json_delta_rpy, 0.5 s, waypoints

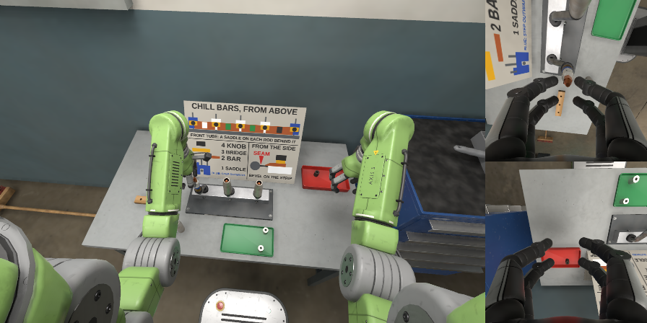R 473 -287 1024, 0 0 -100, -1 100 0, 40, tips 18 -28 147, 18 28 147, -18 28 146, -18 -28 146. L 477 223 982, 0 0 -100, -99 -13 0, 24, tips 19 20 147, 18 -20 146, -18 -20 147, -18 20 147. Base. Head 5 55. Camera 105 6 1644, 57 5 -82, 9 -100 0

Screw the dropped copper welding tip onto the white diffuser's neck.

{"right": {"position": {"x": -0.1, "y": 0.0, "z": 0.0}, "thumb": {"thumb_x": 0.0, "thumb_y": -0.1, "thumb_z": 0.0}, "index": {"index_x": 0.0, "index_y": 0.1, "index_z": -0.1}, "middle": {"middle_x": 0.0, "middle_y": 0.1, "middle_z": -0.1}, "ring": {"ring_x": 0.0, "ring_y": -0.1, "ring_z": -0.1}}, "left": {"position": {"x": -8.2, "y": -3.4, "z": 0.2}, "rotation": {"roll": 0.0, "pitch": 0.1, "yaw": 27.3}, "index": {"index_x": 0.0, "index_y": -0.4, "index_z": 0.8}, "middle": {"middle_x": 0.0, "middle_y": -0.6, "middle_z": 0.0}, "ring": {"ring_x": 0.0, "ring_y": 0.1, "ring_z": -0.1}}, "base": {"forward": 0.1, "left": 0.0, "turn_left": 0.0}, "head": {"pan": 0.1, "tilt": 0.0}}
